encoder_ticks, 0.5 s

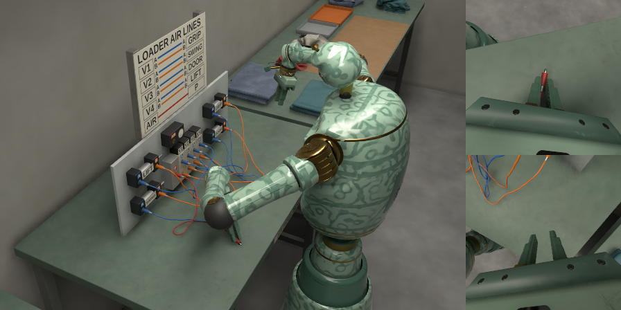R joints 65 75 -47 123 128 -114 37, 402 -334 223, 15 14 -98, 71 -71 0, 26. L joints 68 48 -93 109 130 -130 -98, 295 277 16, -50 28 -82, 49 87 0, 11. Torso joints 356. Base. Camera -256 1420 1234, 36 -74 -57, -89 -45 1
2788,2906,1516,3446,3508,750,2472,26,2819,2597,994,3291,3532,572,933,11,356,0,0,2048

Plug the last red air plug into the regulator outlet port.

2788,2906,1516,3446,3508,749,2472,26,2996,2644,950,3393,3718,522,1030,7,356,0,0,2048
